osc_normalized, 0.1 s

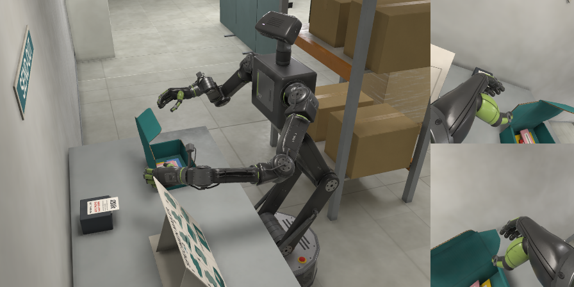R 506 -174 240, 72 52 -45, 65 -73 20, 52, tips 15 13 124, 21 81 126, 4 80 126, -13 81 122, -27 83 109. L 655 236 209, 7 -94 -33, -100 -7 0, 52, tips 15 -13 124, 21 -80 126, 4 -80 125, -12 -82 121, -27 -83 109. Base. Camera 905 1532 1119, -30 -80 -53, -94 35 -1

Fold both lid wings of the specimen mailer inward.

[0.026, -0.057, -0.022, 0.080, 0.047, 0.024, -0.09, 0.000, 0.000, 0.000, 0.000, 0.000, 0.000, 0.000, 0.000, 0.000, 0.000, 0.000, 0.000, 0.000, 0.000, 0.000, 0.000, 0.000, 0.000, 0.000, 0.000, 0.000, -0.09, 0.000, 0.000, 0.000, 0.000, 0.000, 0.000, 0.000, 0.000, 0.000, 0.000, 0.000, 0.000, 0.000, 0.000, 0.000, 0.000, 0.000, 0.000]
